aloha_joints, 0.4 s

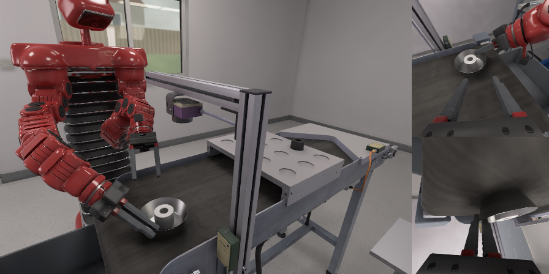R joints 22 28 -13 3 37 -20 -31, 865 -20 856, 56 59 -58, -55 79 27, 6. L joints -2 14 -29 30 -48 -35 146, 704 29 907, 75 -23 -62, -30 -96 0, 57. Torso joints 500. Camera 1246 -134 1235, -77 53 -35, 56 83 2
[-0.043, 0.249, -0.506, 0.531, -0.834, -0.605, 2.543, 0.71, 0.376, 0.495, -0.230, 0.057, 0.644, -0.345, -0.543, 0.08, 0.500]

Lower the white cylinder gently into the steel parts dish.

[-0.043, 0.250, -0.506, 0.531, -0.835, -0.606, 2.545, 0.71, 0.374, 0.496, -0.228, 0.056, 0.647, -0.345, -0.544, 0.25, 0.500]
